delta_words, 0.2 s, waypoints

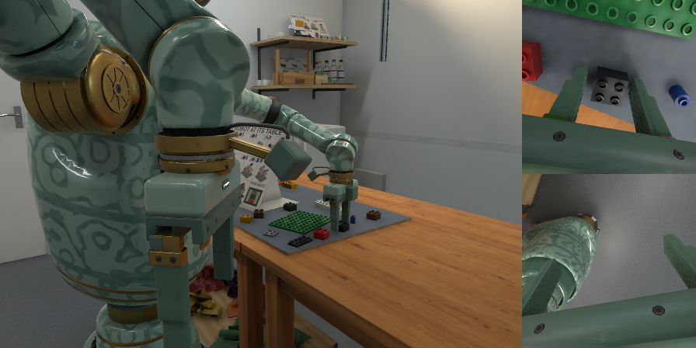R -55 181 326, 0 100 0, -20 0 -98, 110. L 219 359 1040, 1 100 -1, 67 0 74, 46. Base. Camera 386, 0 20 98, 100 1 0

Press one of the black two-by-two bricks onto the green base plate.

R right 0 L right 0 close 16 B500500500
